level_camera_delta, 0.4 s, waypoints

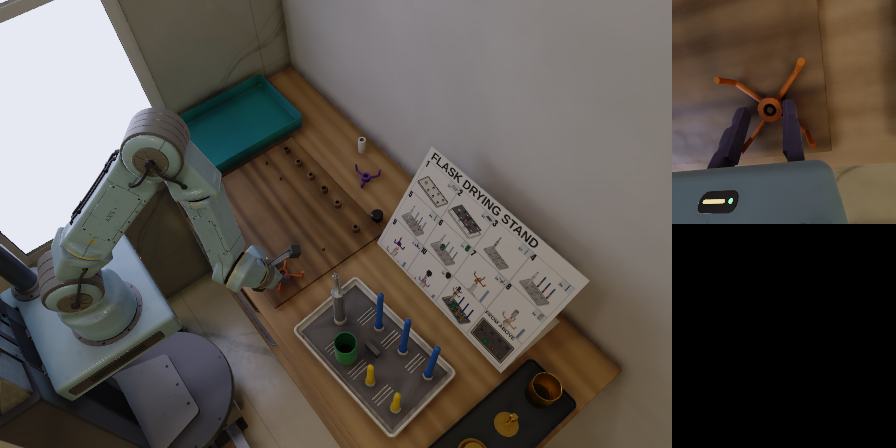R -182 1120 565, 40 86 31, 61 1 -80, 40. Base. Camera 1145, -4 84 54, 100 5 0

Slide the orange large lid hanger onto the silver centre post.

R500501501499500501460 B500500500
